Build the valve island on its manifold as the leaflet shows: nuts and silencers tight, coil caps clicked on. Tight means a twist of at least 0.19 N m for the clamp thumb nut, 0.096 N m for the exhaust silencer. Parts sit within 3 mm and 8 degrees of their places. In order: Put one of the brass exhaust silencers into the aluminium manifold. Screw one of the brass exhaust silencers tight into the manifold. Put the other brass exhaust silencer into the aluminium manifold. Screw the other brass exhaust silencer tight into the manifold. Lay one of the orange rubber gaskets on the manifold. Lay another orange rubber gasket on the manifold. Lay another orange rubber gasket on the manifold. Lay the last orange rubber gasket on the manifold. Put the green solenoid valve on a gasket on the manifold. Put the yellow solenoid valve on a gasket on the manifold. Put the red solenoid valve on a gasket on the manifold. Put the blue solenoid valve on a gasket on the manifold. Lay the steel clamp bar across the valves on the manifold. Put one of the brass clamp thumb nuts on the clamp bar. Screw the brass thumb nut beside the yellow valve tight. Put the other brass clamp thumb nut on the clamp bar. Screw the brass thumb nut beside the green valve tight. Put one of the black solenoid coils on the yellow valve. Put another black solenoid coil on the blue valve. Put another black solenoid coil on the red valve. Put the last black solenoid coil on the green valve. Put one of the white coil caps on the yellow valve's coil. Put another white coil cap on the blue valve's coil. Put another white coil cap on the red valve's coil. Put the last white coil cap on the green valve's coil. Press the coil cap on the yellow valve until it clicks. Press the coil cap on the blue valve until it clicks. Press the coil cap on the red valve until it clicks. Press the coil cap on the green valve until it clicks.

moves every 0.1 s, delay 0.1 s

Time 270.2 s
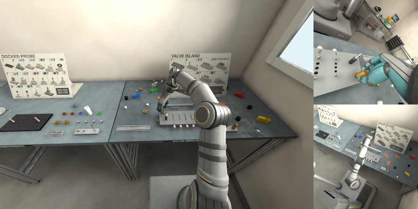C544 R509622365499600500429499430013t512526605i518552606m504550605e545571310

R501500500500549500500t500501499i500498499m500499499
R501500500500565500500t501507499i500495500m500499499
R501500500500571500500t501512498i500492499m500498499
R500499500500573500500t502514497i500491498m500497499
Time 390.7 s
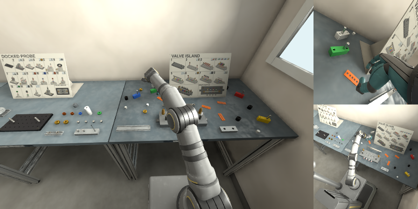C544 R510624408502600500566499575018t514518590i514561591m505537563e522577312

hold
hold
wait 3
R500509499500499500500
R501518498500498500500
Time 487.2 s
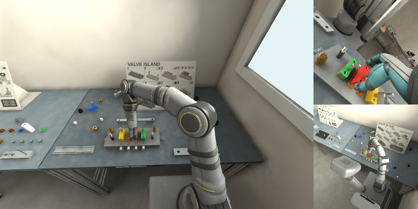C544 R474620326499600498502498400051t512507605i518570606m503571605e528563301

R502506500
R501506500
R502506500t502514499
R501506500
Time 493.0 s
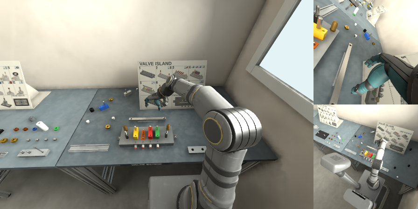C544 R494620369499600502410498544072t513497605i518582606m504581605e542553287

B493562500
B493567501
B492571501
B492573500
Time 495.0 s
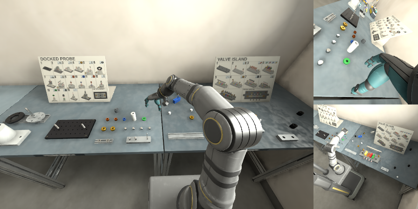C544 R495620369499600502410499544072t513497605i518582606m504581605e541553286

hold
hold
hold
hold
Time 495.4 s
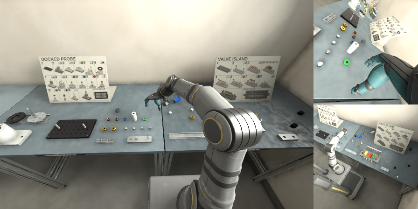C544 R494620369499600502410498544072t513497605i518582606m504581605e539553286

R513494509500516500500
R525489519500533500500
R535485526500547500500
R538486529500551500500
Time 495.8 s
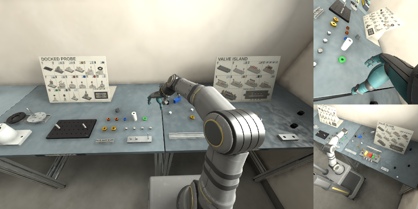C544 R499618373500600501422499562072t513497605i518582606m504581605e539552285

R539488530500553500500
R538491530501554500500
R538493531501554500500
R538496532501554500500
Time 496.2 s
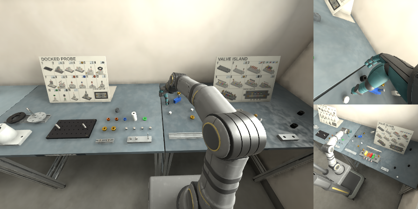C544 R513614382500600501471499596072t513497605i518582606m504581605e537551282

R539498533501554499500
R539501533501555499500
R539504533501555499500
R538506531501554499500
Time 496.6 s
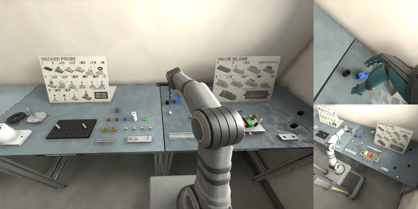C544 R526614393500600500533500594072t513497605i518582606m504581605e533554289

R534508528501547498500
R527509522500539498500
R517507514500525499500
hold
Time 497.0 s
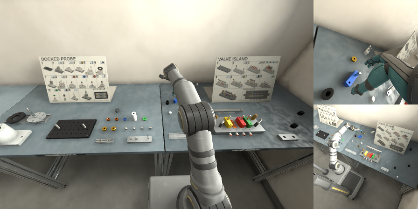C544 R537616401501600500576499565072t513497605i518582606m504581605e528564302

hold
hold
hold
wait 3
R500509498500501500500
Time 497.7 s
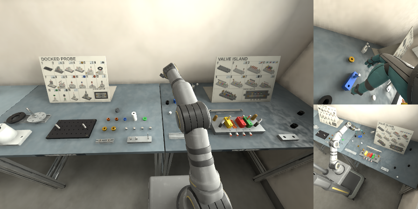C544 R538617402502600500580499560072t513497605i518582606m504581605e527567306

R499519497500502500500
R498525497
R498526498
R500525499
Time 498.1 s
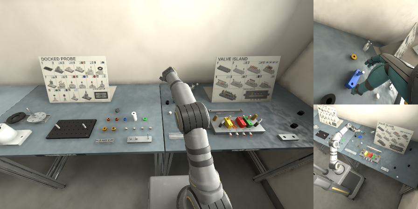C544 R538622401502600500581498559072t513497605i518582606m504581605e526567306

R501525499
R501520500
R501514500
hold
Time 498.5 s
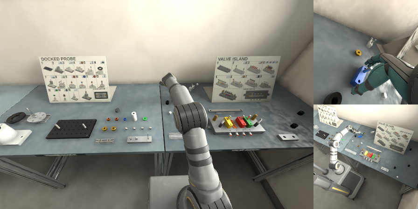C544 R538631401502600500581499559072t513497605i518582606m504581605e525568307

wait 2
Rt500502500i500499500m500497500
Rt500505500i500496500m500495500
hold
Rt500504500m500495500
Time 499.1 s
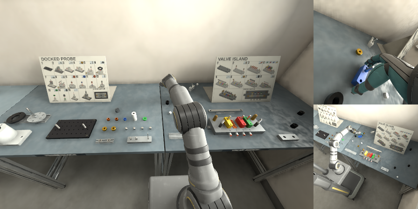C544 R538632401502600500581499559068t513499605i518580606m504579605e525568307

Rt500504500i500497500m500495500
Rt500504500i500497500m500495500
Rt500504500i500497500m500495500
Rt500504500i500497500m500495500
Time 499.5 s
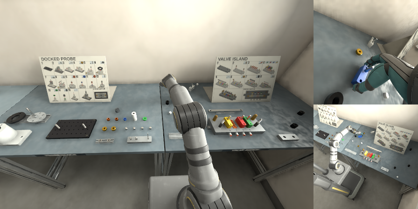C544 R538631401502600500581499559057t513505605i518575606m504573605e525568307

Rt500501500i500497500m499500500
Rt499499500i500497500m500501500
Ri500497500
Ri500497500
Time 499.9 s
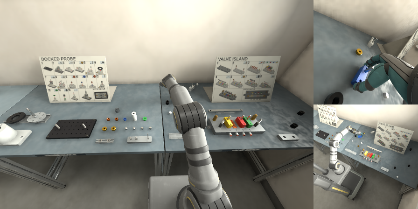C544 R538631401502600500581499559055t513505605i518572606m503572605e525568307

Ri500497500
Rt500505500i500499500m500498500
Rt501511500i500496500m500496500
Rt501515499i500493499m500495499
hold
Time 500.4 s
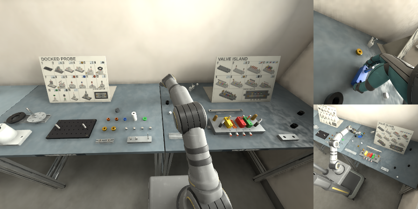C544 R538631401502600500581499559053t513506605i518571606m504572606e525568307

R501496500t501514499i500491499m500494499
R504491498500498500500i500490499
R510483494500492500500
R518478487500484500500t500514499m500494499
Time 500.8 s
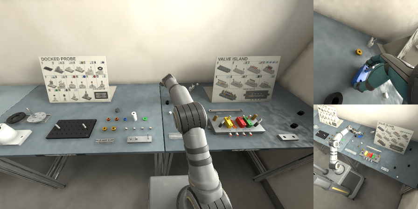C544 R538631401502600500581499559052t513507605i518571605m504571605e525568306

R528472480500476500500
R537466473500470500500
R544466468500467500500
R547471465500466500500
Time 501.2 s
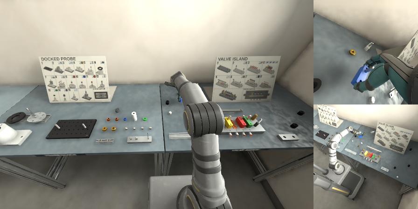C544 R546622396502600501565499576051t513507605i518570605m504571605e532559297

R549478462500468500500
R552482460500470500500
R554485459500474500500
R555486461500477500500
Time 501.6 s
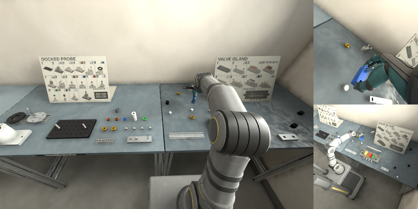C544 R561614383501600501532498595051t513507605i518570605m504571605e541551281

R554487462500481500500
R554487462500483500500
R554488461499487500500
R554488461499489500500
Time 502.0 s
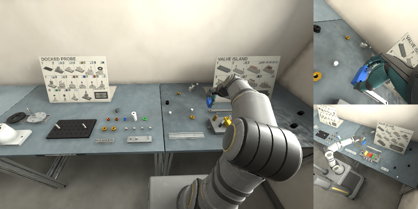C544 R579609370501600502509498600051t513507605i518570605m504571605e544549274

R554492462499492500500
R553499462500495500500
R547511466500497500500
R535526473
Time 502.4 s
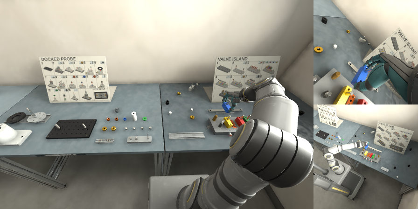C544 R597607357501600502498498600051t513507605i518570605m504571605e548550273

R524534482
R515532489
R509523494
R505512497
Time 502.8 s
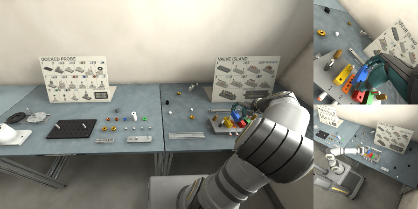C544 R606616349500600502497498600051t513507605i518570605m504571605e551551274

hold
hold
hold
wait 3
R499500501
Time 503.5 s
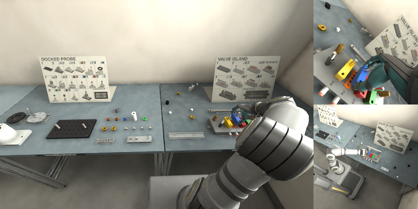C544 R608619348501600502497498600051t513507605i518570605m504571605e552551275

hold
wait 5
R498500497
R496502495500499500500
R496504495
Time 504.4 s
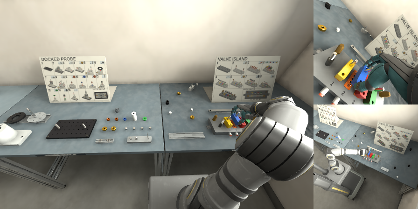C544 R607619348500600502497498600051t513507605i518570605m504571605e552551275

R498506497
R499506500
R500506500
R500507500
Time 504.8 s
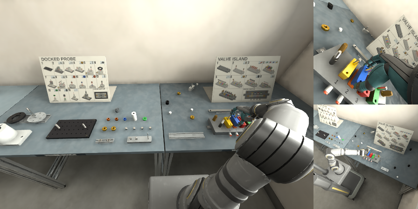C544 R606621347501600502496498600051t513507605i518570605m504571605e551550274

R500507500
R500506500
R501505500
hold
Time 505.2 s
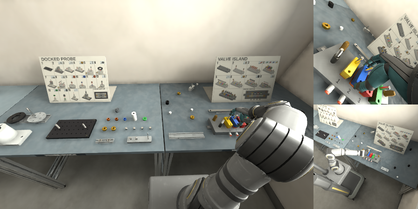C544 R606623347500600502496498600051t513507605i518570605m504571605e552551274

hold
R500500501
hold
hold
hold
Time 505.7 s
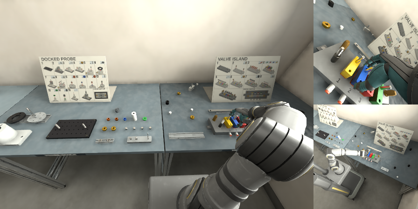C544 R607624347501600502496498600051t513507605i518570605m504571605e552551275

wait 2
Rt500507500i500496500m500497500
Rt500501500i500499500m500499500
Rt500499500i500501500m500501500
Rt500499500i500502500m500502500
Rt500498500i500502500m500503500
Rt500496500i500505500m500505500
Rt500495500i500507500m500506500
Rm500505500
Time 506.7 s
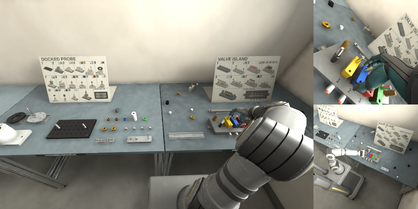C544 R607624347501600502496498600062t513502605i518576605m504576605e552551275

hold
hold
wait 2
R500486500
R500472502t500502500i500496500m500497500
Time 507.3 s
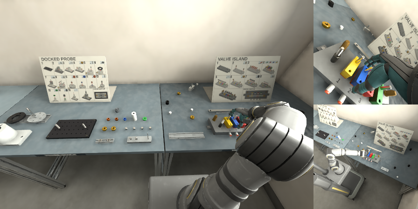C544 R606624347500600502496498600067t513499605i518579605m503579605e552551275

R501460513t500508500i500491500m500492500
R502459527t500512500i500487500m500488500
R505472545500499500500t500511500i500487500m500488500
R507489556t500511500i500493500m500489500
